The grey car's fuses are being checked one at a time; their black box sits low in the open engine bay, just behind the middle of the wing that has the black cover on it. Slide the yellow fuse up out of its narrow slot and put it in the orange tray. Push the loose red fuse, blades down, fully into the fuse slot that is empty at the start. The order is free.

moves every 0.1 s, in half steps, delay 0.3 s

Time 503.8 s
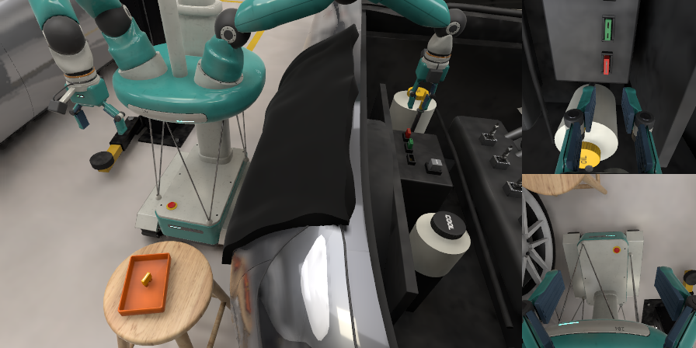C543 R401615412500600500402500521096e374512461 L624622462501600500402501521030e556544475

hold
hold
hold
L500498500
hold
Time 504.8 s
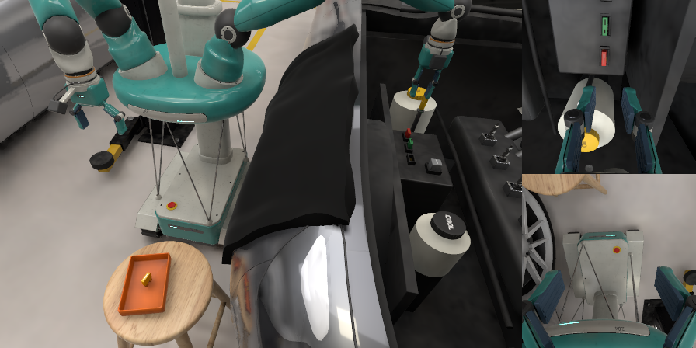C543 R401615412500600500402500521096e374512461 L623614462500600500402500521030e554540476

hold
hold
hold
hold
hold
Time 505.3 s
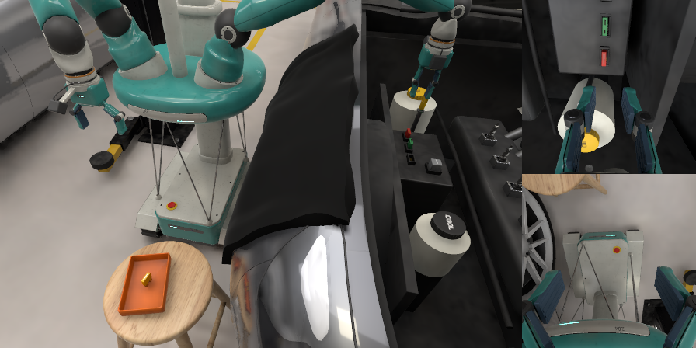C543 R401615412500600500402500521096e374512461 L623614462500600500402500521030e554540476

hold
hold
hold
hold
hold
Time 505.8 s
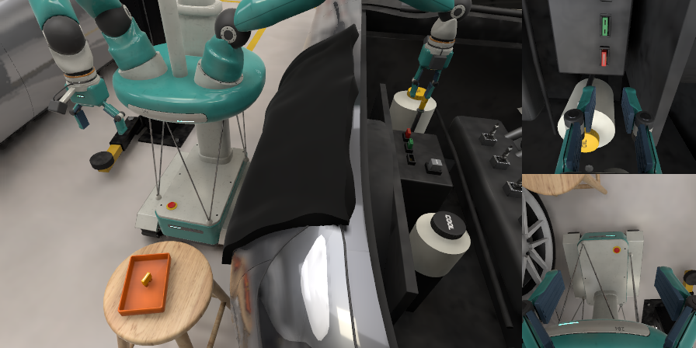C543 R401615412500600500402500521096e374512461 L623614462500600500402500521030e554540476

hold
hold
hold
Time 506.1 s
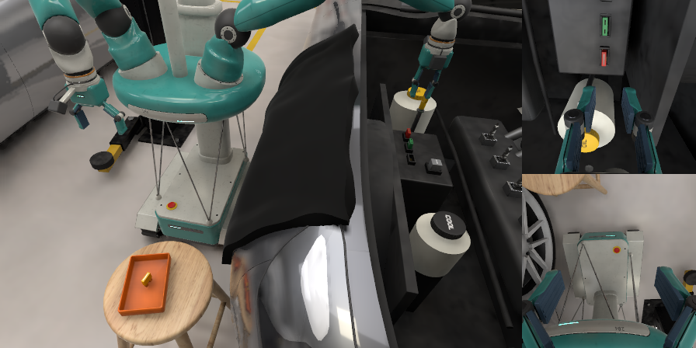C543 R401615412500600500402500521096e374512461 L623614462500600500402500521030e554540476

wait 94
L500498502
hold
hold
hold
hold
hold
hold
hold
hold
hold
hold
hold
hold
hold
hold
hold
hold
hold
hold
hold
hold
hold
hold
hold
hold
hold
hold
hold
hold
hold
hold
hold
hold
hold
hold
hold
hold
hold
hold
hold
hold
hold
done
